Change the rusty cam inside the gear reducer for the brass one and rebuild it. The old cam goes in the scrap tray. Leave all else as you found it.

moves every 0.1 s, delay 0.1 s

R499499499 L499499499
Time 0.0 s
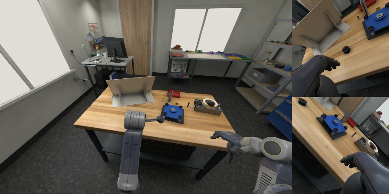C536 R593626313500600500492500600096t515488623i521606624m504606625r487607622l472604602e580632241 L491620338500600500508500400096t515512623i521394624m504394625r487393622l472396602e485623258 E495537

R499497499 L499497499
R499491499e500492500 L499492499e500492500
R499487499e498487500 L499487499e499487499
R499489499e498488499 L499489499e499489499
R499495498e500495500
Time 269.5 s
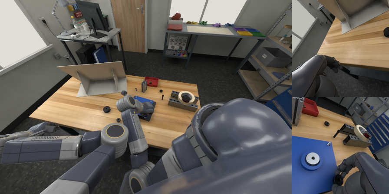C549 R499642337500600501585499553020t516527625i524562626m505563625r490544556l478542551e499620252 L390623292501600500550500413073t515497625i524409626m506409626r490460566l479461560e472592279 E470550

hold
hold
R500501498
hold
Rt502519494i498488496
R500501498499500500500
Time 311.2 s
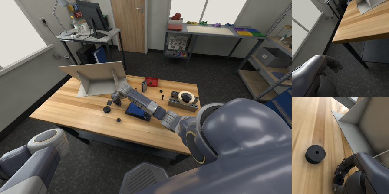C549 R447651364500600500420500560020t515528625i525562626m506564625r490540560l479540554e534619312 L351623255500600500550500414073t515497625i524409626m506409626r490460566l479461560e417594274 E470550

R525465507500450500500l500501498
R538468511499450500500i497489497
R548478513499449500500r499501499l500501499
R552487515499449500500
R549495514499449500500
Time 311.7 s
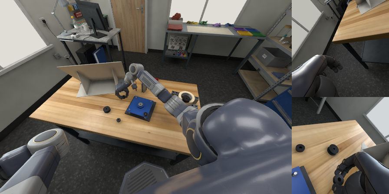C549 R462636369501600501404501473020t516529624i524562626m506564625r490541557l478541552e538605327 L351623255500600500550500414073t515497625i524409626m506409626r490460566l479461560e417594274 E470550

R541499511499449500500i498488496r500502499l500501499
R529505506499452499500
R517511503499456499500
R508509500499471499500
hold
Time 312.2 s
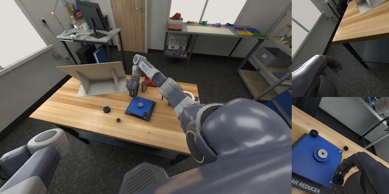C549 R480638375499600500462500407020t516529624i524562626m506564625r490543556l478542551e527585337 L351622255500600500550500414073t515497625i524409626m506409626r490460566l479461560e417594274 E470550

hold
R503499498
hold
R502501498
R502502497
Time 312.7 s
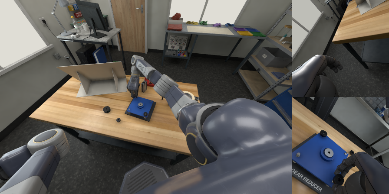C549 R481638375500600500471500404020t516529624i524562626m506564625r490543556l478542551e523582337 L351622255500600500550500414073t515497625i524409626m506409626r490460566l479461560e417594274 E470550

R502504497
R502506498
R501507498
R501506498
hold
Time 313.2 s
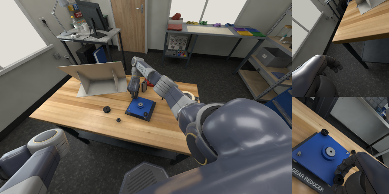C549 R482641374500600500471500404020t516529624i524562626m506564625r490543556l478542551e523583337 L351623255500600500550500414073t515497625i524409626m506409626r490460566l479461560e417594274 E470550

hold
R502501498500515500500
R502501498501532500500e540529495
R502501498501544500500
R502501498500552500500
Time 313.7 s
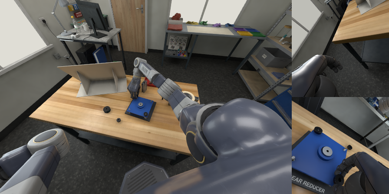C549 R482642374500600501450501413019t515528624i524561626m506564625r490543556l478542551e532589336 L351623255500600500550500414073t515497625i524409626m506409626r490460566l479461560e417594274 E470550

R501501498500556501500e541543470
R501501499500557501500
R501501499500557500500
R501501499500558500500t506518495m500491497
R501501499501558500500
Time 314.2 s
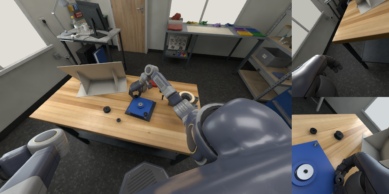C549 R481642374501600500400501497019t514529624i524561626m506565625r490543556l478542551e551612320 L351623255500600500550500414073t515497625i524409626m506409626r490460566l479461560e417594274 E470550

R501501499501557500500
R502501499500557500500
R502501499500558500500
R502501499500558500500
R502501499500558499500e475498508
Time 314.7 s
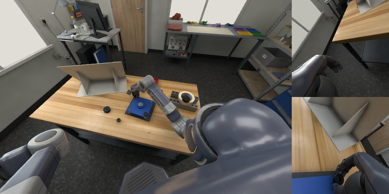C549 R481642375500600500450500587019t516529624i525562626m506565625r490543556l478542551e547624304 L351623255500600500550500414073t515497625i524409626m506409626r490460566l479461560e417594274 E470550

R502501499500558499500
R503501499500558499500
R503501499500558499500t500517495i497487495
R503501499500556499500
R503500498500543499500e468480515
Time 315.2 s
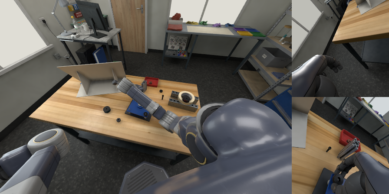C549 R481642375499600500553500585019t519528625i525562626m506563625r490543556l478542551e529619311 L351623255500600500550500414073t515497625i524409626m506409626r490460566l479461560e417594274 E470550

R503500498500529499500
R503499498500522500500e477491501
R503499499500520500500e467496488
R503500498500520500500t499519494i497489496m500494497e462495483
R502500497500517500500e468492487
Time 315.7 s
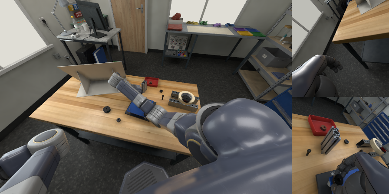C549 R482642375500600501591500541020t518527625i524561625m506562625r490543556l478542551e513612313 L351623255500600500550500414073t515497625i524409626m506409626r490460566l479461560e417594274 E470550

R502500498499509500500
hold
hold
R502500497500500499500
Rt498519495i498489497
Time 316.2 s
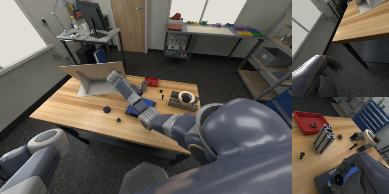C549 R482642375499600500596500526020t518528625i524562625m506563625r490543556l478542551e505610310 L351623255500600500550500414073t515497625i524409626m506409626r490460566l479461560e417594274 E470550

hold
R503500498t498512497i499493498m500496499
R503500498499499500500t500503499i499498499m500499499
R503500498499495500500t500499500i500501500m500501500
R502500498500485500500t500498500i499503500m500502500
R502500499500472500500t499497500i500503500m500504500
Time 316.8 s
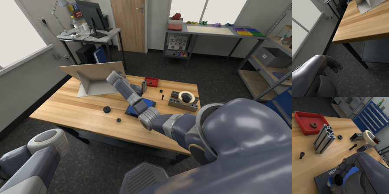C549 R482642374500600500596500529022t518526625i525563626m506563624r490543556l478542551e506611309 L351623255500600500550500414073t515497625i524409626m506409626r490460566l479461560e417594274 E470550

R502500500500457500500t499496499i500506499m500506500r500499501l500499501
R500500500500447501500t498496499i500506499r500498504l500498503
R500499499500443500500t498499500l501498505
R500499499500442500500t498501500r500499507l501497504
R500499500500442500500r500499505l501499505
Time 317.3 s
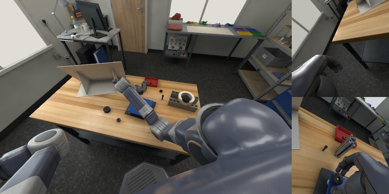C549 R482643375500600500545500589034t516521624i524570625m506570625r490541559l478540554e521624300 L351623255500600500550500414073t515497625i524409626m506409626r490460566l479461560e417594274 E470550

R500499500500442500500m500501501r500499504
R500499499500443501500r500500502
R501499500500443501500r500500502l500500502
R501499500500442501500
R501499500500442501500
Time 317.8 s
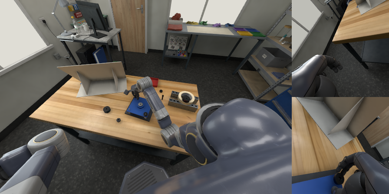C549 R481643374501600500441501581034t515523624i524571625m506571626r490540565l479539559e533628297 L351623255500600500550500414073t515497625i524409626m506409626r490460566l479461560e417594274 E470550

R501499500499442501500
R501498500499442501500
R501498499499442501500
R501498499499442500500
R501498499499442500500
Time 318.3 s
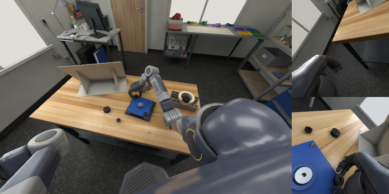C549 R481643374501600501401501485034t515523624i524571625m506571626r490540566l478539560e535616316 L351623255500600500550500414073t515497625i524409626m506409626r490460566l479461560e417594274 E470550

R501497499499444500500
R501497499500449501500
R501498499500453501500
R501498498500468500500
R501498498500487500500
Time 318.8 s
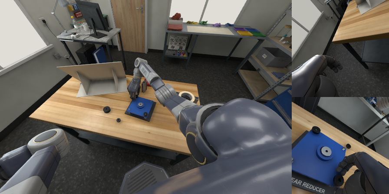C549 R481642374500600500461500408033t515523624i524571625m506571626r490540566l478539560e523590334 L351623255500600500550500414073t515497625i524409626m506409626r490460566l479461560e417594274 E470550

hold
hold
hold
hold
hold
R500499497
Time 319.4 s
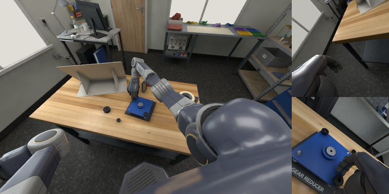C549 R481642374500600500471500404033t515523624i524571625m506571626r490540566l478539560e520586335 L351623255500600500550500414073t515497625i524409626m506409626r490460566l479461560e417594274 E470550

hold
hold
Rt500501500m500498500
Rt500505500i500496501m500494500
hold
Rt499500500i500495500m500494500
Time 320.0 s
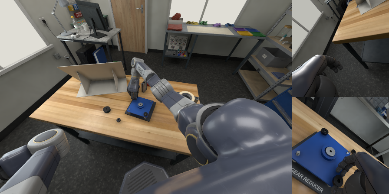C549 R481642374500600500471500404029t515524624i524569626m506567626r490540566l478539560e520587334 L351623255500600500550500414073t515497625i524409626m506409626r490460566l479461560e417594274 E470550

Ri500493500m500494500
Ri500494500m500494500
Ri500494500m500499499
Ri499493500
Rt500502500i499497500m500498499
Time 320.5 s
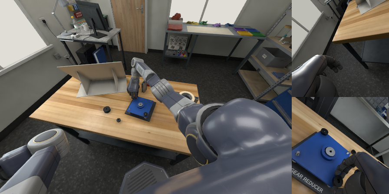C549 R481642374500600500471500404024t515523624i524561626m506563626r490540566l478539560e520587335 L351623255500600500550500414073t515497625i524409626m506409626r490460566l479461560e417594274 E470550

Rt501509498i499496498m500494498r500500499l501500499
Rt501514497i499494497m499491498r500500497l501500497
Rt501518495i498491496m499490496
Rt501512498i499493498m500493498r500500497l501500497
R501499499500513500500r500500497l501500497
